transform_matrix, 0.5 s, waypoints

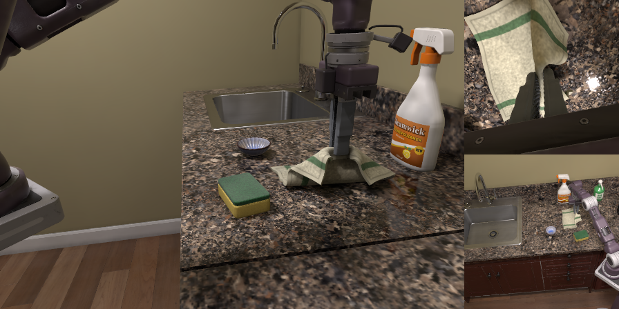R 575 -272 83, 0 0 -100, -71 -71 0, 8. Camera 56 -435 289, 73 57 -38, 60 -80 -5
matrix: 0.706 -0.709 0.002 0.575 -0.709 -0.706 0.002 -0.272 0.000 -0.003 -1.000 0.083; gripper: 0.008

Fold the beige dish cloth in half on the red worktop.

matrix: 0.710 -0.704 -0.002 0.584 -0.704 -0.710 0.000 -0.263 -0.002 0.001 -1.000 0.079; gripper: 0.005
